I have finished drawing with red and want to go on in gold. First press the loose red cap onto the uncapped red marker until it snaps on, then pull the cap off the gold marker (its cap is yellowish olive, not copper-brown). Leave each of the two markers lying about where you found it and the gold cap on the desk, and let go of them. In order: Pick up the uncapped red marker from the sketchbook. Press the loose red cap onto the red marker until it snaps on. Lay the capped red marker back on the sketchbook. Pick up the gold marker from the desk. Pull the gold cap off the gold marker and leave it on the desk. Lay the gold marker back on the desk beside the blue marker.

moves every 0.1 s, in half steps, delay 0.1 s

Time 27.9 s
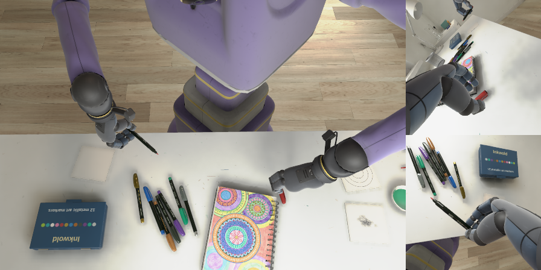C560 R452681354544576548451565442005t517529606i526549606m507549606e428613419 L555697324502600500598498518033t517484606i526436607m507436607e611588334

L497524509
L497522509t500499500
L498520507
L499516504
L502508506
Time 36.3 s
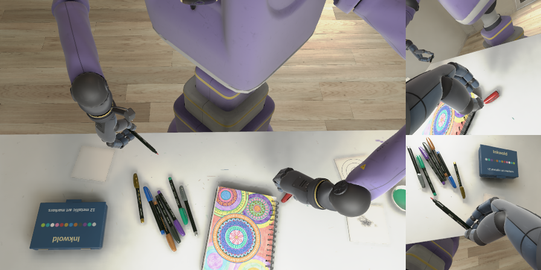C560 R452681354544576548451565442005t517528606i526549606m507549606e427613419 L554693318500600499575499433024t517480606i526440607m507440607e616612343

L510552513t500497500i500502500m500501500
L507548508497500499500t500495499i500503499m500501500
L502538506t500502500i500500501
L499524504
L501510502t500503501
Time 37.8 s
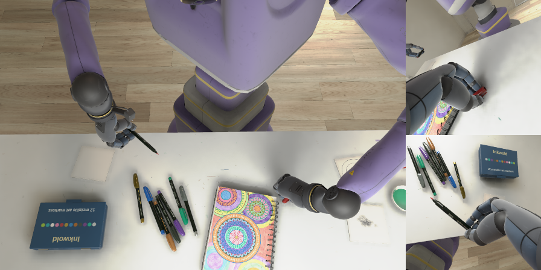C560 R452681354544576548451565442005t517528606i526549606m507549606e428613419 L556706320501600498575498433010t517474606i526449606m507449606e613622346

Lt500492498i500504499m500502500
hold
hold
L501500504
L501498504
L501494504m500501499
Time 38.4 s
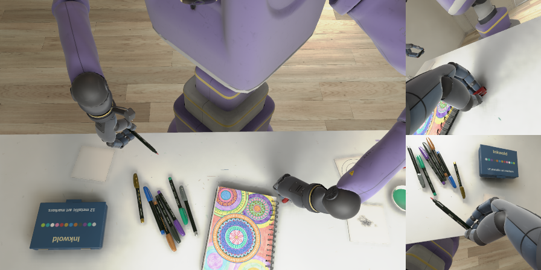C560 R452681354544576548451565442005t517528606i526549606m507549606e428613419 L556706320501600498575498433007t517472606i526449606m507449606e613622346

L501486504t500494498
L501476504
L499460503
L494442500t501495499
L491432497e508452485
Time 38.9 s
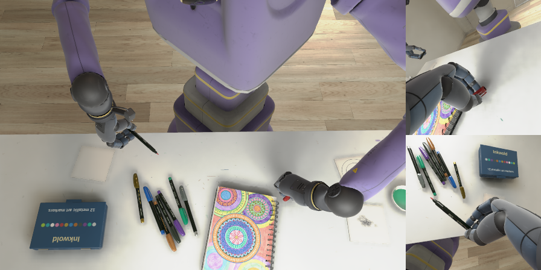C560 R452681354544576548451565442005t517528606i526549606m507549606e427613419 L556701320501600498575498433007t517472605i526449606m507449606e615617345

L490432495
L493446498
L496472501
hold
L501496502
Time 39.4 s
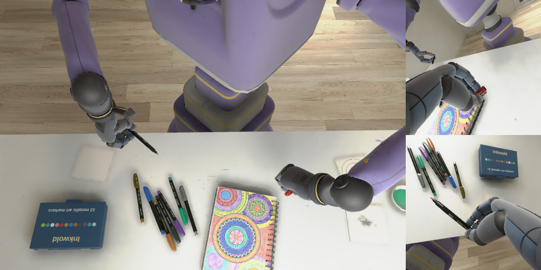C560 R452681354544576548451565442005t517528606i526549606m507549606e427613419 L554688318501600498575498433007t517472606i526449606m507449606e616606341

hold
L493496504499498504500
L479496507499494511500
L461498508499488517500
L444498509498482526500
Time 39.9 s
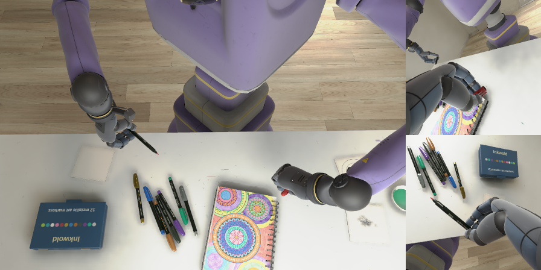C560 R452681354544576548451565442005t517528606i526549606m507549606e427613419 L551688319496600498577501436007t517472606i526449606m507449606e616607342

L436498509497478530500
L435492508497478530500
L436490503499476530500
L437486499499474530500
L439484498500474527500
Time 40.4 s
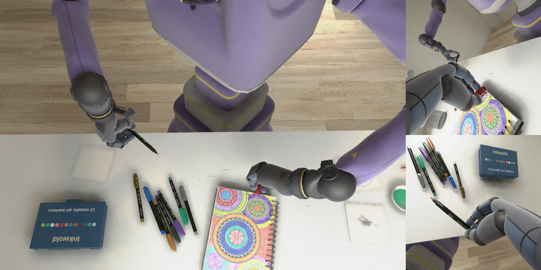C560 R452681354544576548451565442005t517528606i526549606m507549606e427613419 L533687319471595493585522453007t517472606i526449606m507449606e617619348

L440482496500472525500
L442482497500472525500
L444480496500472525500
L446480496503470524500
L448480495505468522500
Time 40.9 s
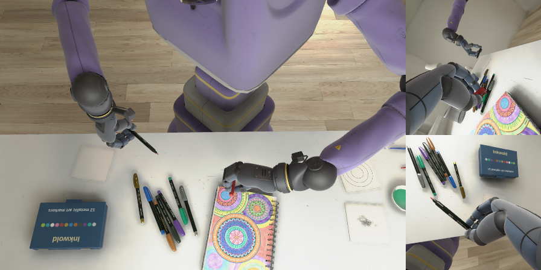C560 R452681354544576548451565442005t517528606i526549606m507549606e427613419 L517682317453586483587543475007t517472606i526449606m507449606e615630355

L450482493507468521500e481536519
L452484494508468518500e480530510
L455484495509468516500
L457486497510466513500
L458486499512468513500
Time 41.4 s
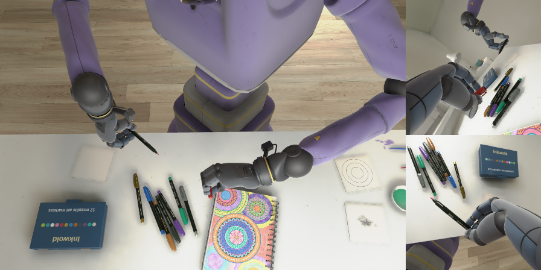C560 R452681354544576548451565442005t517528606i526549606m507549606e428613419 L504679314445579474581558505007t517472606i526449606m507449606e611637357

L463490501512472511500e477468440
L468492504513472508500e472486458
L468496510518470505500
L464498513522470504500
L460502521525472500500
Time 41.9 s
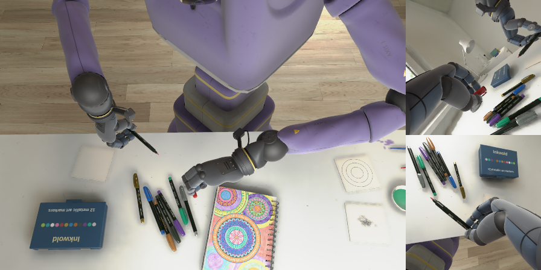C560 R452681354544576548451565442005t517528606i526549606m507549606e428613419 L494677315447579470571561535007t517472606i526449606m507449606e605631344

L461504529527476498500
L460504540528478495500
L462506547529482493500
L466506552529488491500
L472504551524492490500
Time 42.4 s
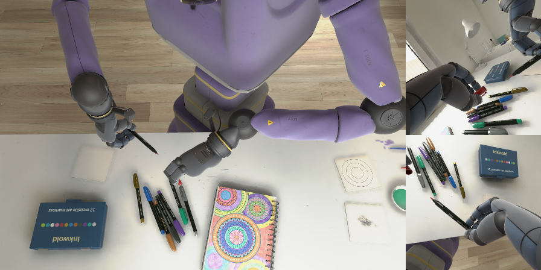C560 R452681354544576548451565442005t517528606i526549606m507549606e428613419 L483680325456588483563543565007t517472606i526449606m507449606e592640342

L477502541518496492500
L484500530513498494500
L493498517507500496500
hold
hold
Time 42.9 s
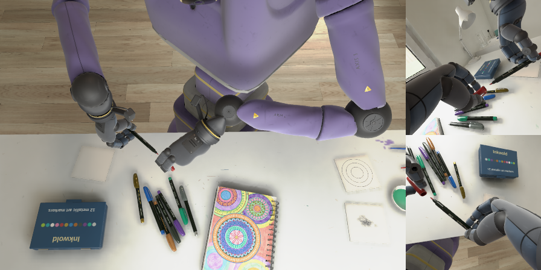C560 R452681354544576548451565442005t517528606i526549606m507549606e428613419 L479681332461592492563533570007t517472606i526449606m507449606e587643342

L499498503
hold
Lt501494498i500504498m500502499
Rt501511497i500493497 L497498503501500502500i500505498e494498495
Rt501510497 L493500504t501493498m500503499
Ri500494497m500496498 L490500507501498502500
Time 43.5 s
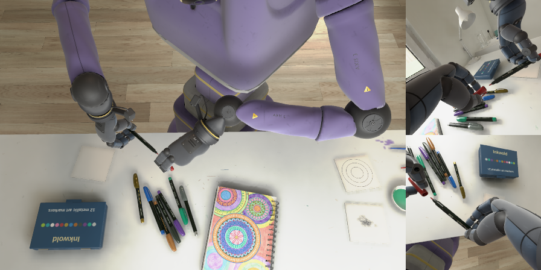C560 R452681354544576548451565442005t517528606i526549606m507549606e428613419 L479681332460591492563533570007t518472605i526449606m507449606e586643342

Ri500494498m500496499 L487500512501498504500
Rt501509498 L487498512501500502500
L489498512
L492498509
L495496506
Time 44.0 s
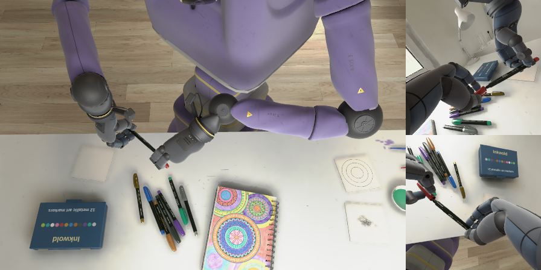C560 R452681354544576548451565442005t517528606i526549607m507549607e428613419 L476682334459591493562534571007t518472605i526450606m507450606e584645343

L497496503
hold
hold
hold
L500498506
L499500509501500502500
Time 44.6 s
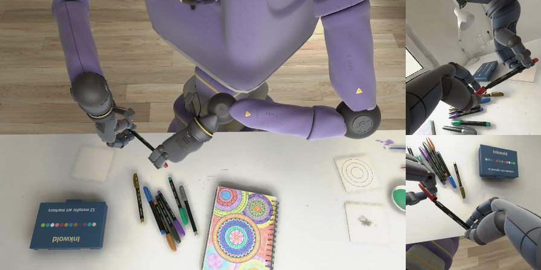C560 R452681354544576548451565442005t517528606i526549607m507549607e428613419 L475682334459591493562534571007t518472605i526450606m507450606e583645343

L499500509
L498498507
hold
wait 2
L497498505
L495500506501502502500
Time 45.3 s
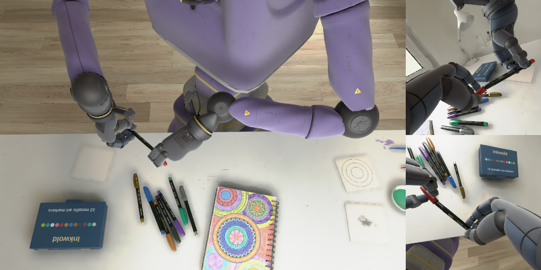C560 R452681354544576548451565442005t517528606i526549607m507549607e428613419 L475682336458591493562534571007t518472605i526450606m507450606e582646344

L495498506498500501500
L497494505495498497500
L497490509493496492500
L497490509490494488500
L497492509488494487500
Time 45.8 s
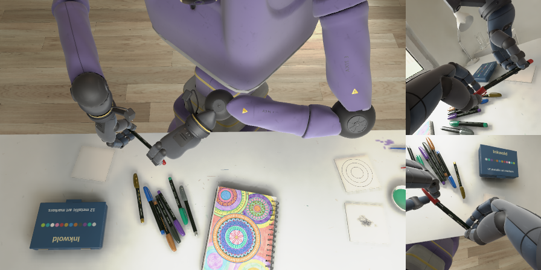C560 R452681354544576548450565442005t517528606i526549607m507549607e428613419 L474681337460591490562534571007t518472605i526450606m507450606e581648345

L497492509487494485500
L496494508487492485500
L496494508488494487500
L497496505493496492500
L499496503497498497500
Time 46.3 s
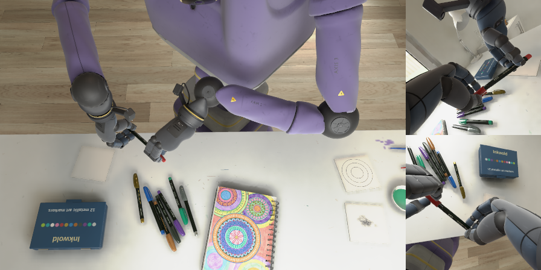C560 R452681354544576548451565442005t517528606i526549607m507549607e428613419 L473680338473594478562534571007t518472605i526450606m507450606e574651346

L501498502
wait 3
L501498502
hold
hold
L497498505e492498496
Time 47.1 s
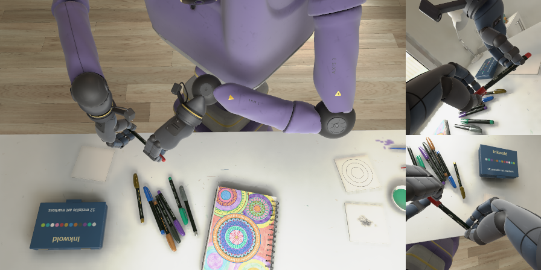C560 R452681354544576548451565442005t517528606i526549607m507549607e428613419 L473680338475594477562534571007t518472605i526450606m507450606e573651347

L494498508t500495499i500504498m500502499
L494498506t500498500i500501500m500501500
Lt500501500i500499500m500499500
Lt500503500i500496500m500496500
Lt500505500i500494500m500494500
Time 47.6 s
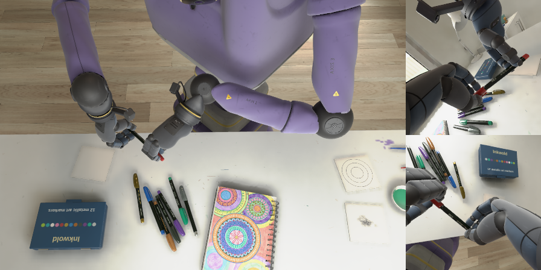C560 R452681354544576548451565442005t517528606i526549607m507549607e428613419 L472681339475594477562534571009t517473606i526449606m507449606e572651347

Lt500508500i500491500m500492500
Lt500506499
Lt500503500i500496500m500496500
hold
hold
L501498502502500499500
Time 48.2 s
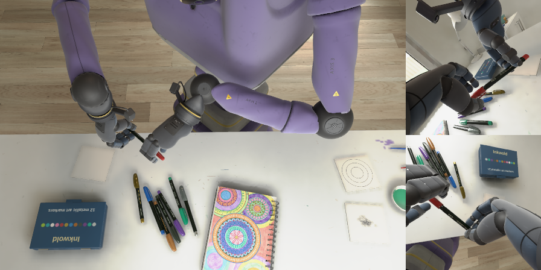C560 R452681354544576548451565442005t517528606i526549607m507549607e428613419 L472681339475594477562534571025t517481606i526440606m507440606e572651347

L498498501510500491500
L496498499517502480500
L492496502523502474500
L492496502525502473500
L492498502524502476500
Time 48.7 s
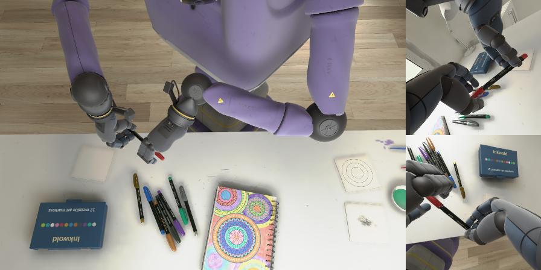C560 R452681354544576548451565442005t517528606i526549607m507549607e428613419 L471681339488599491566515574025t517481606i526440606m507440606e567650344

L494498502521502479500
L496498501512500486500
L499496503505500494500
L501496502
Lt500493500i500504500m500504500
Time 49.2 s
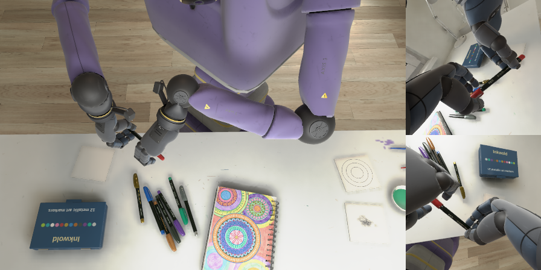C560 R452681354544576548451565442005t517528606i526549607m507549607e428613419 L470681339501600503568497574025t517481606i526440606m507440606e560649342

hold
Li500504500m500504500
Lt500495499i500504500m500504500
Lt500495499i500504500m500504500
Lt500496500i500504500m500504500
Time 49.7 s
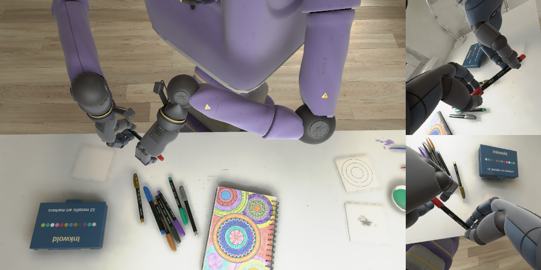C560 R452681354544576548451565442005t517528606i526549607m507549607e428613419 L470681339501600503568497574012t517473605i526445606m507445606e560649342

Lt500499500i500504500m500504500
Lt500502500i500505500m500499500
Lt500497499i500501499m500500499
Lt500492498i500503499m500500499
Lt500491498
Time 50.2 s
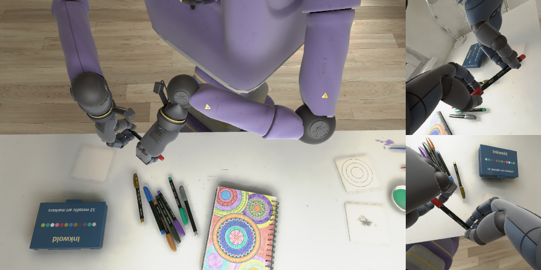C560 R452681354544576548451565442005t517528606i526549607m507549607e428613419 L470681339501600503568497574009t517473606i526448606m507448606e560649342

Li500504499m500502500
hold
Li500505498m500503499
Lt501494498
hold
